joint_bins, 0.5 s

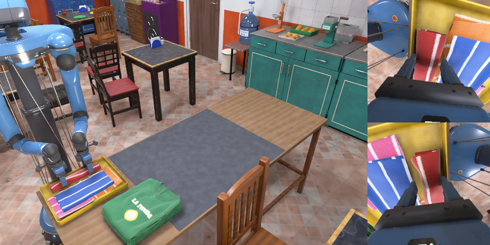R joints -20 0 105 0 -105 -69, 413 -94 843, 0 0 -100, -100 2 0, 62. L joints -24 3 102 0 -105 -67, 417 64 843, 0 0 -100, 100 -2 0, 62. Torso joints 719. Base. Camera 1748 -298 1981, -63 54 -56, 67 75 -3

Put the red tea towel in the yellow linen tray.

128 129 142 127 115 128 183 128 129 141 128 116 128 185 128 128 128 128
